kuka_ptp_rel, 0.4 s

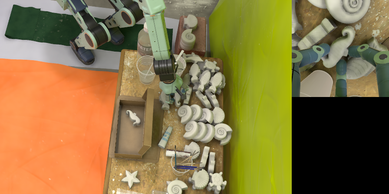R joints 7 74 65 -142 -24 -96, 592 -26 38, 17 20 -96, -56 -79 -26, 26, tips 0 -27 147, 18 12 145, -11 9 144. Torso joints 30. Camera 1137 -763 1697, -33 34 -88, 65 76 5

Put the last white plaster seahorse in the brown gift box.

PTP_REL {A1 4.98, A2 -11.43, A3 13.26, A4 16.98, A5 -1.90, A6 -19.54}
GRIP(11.1)
SET_middle({middle_x -2.6, middle_y 0.8, middle_z 1.0})
